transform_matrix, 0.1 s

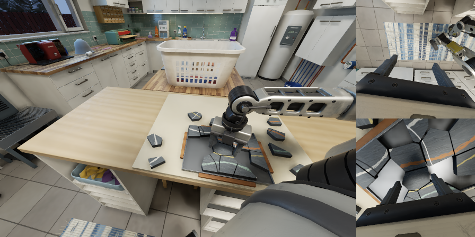R 267 -319 40, 0 -1 -100, -82 -57 0, 79. L 289 341 115, 1 -1 -100, -77 -64 0, 92. Base. Head -29 40. Camera 114 -42 411, 67 -38 -64, -49 -87 0
right matrix: 0.572 -0.820 0.003 0.267 -0.820 -0.572 -0.008 -0.319 0.008 0.002 -1.000 0.040; gripper: 0.079
left matrix: 0.640 -0.769 0.007 0.289 -0.769 -0.640 -0.007 0.341 0.010 -0.001 -1.000 0.115; gripper: 0.092
base: 0.000 0.000 0.000
head: -0.512 0.699

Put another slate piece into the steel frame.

right matrix: 0.572 -0.820 0.003 0.268 -0.820 -0.572 -0.008 -0.320 0.008 0.002 -1.000 0.044
